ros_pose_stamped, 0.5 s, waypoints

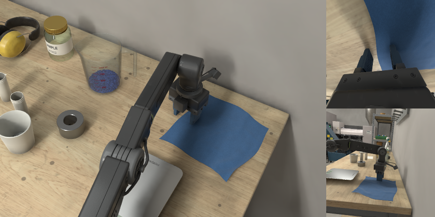R 638 55 15, 1 0 -100, -15 -99 0, 44. Camera -50 -219 925, 57 29 -77, 48 -88 3
pose: {position: {x: 0.6379, y: 0.0553, z: 0.0149}, orientation: {x: 0.997, y: -0.073, z: 0.006, w: 0.001}}
gripper: {position: 0.0444}

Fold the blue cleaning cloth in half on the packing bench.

pose: {position: {x: 0.6382, y: 0.0551, z: 0.0113}, orientation: {x: 0.997, y: -0.074, z: 0.007, w: 0.001}}
gripper: {position: 0.0414}
